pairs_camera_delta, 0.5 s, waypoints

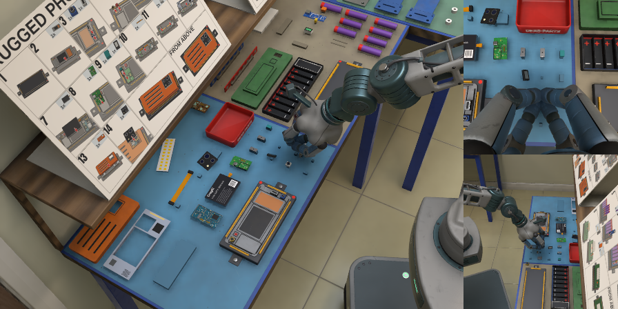R 151 -33 1248, -37 33 87, 90 -9 42, 1, tips 0 -9 159, 10 0 159, 0 10 159, -11 0 159. Base. Camera 1061, -8 -58 -81

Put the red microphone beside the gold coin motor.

position x=-102 y=+123 z=-89 rotation rx=+0.2 ry=+0.9 rz=+0.8 grip=-1 thumb thumb_x=+0 thumb_y=+10 thumb_z=-6 index index_x=-15 index_y=+0 index_z=-8 middle middle_x=+0 middle_y=-15 middle_z=-8 ring ring_x=+16 ring_y=+0 ring_z=-9 | base forward=+0 left=+0 turn_left=+0.0
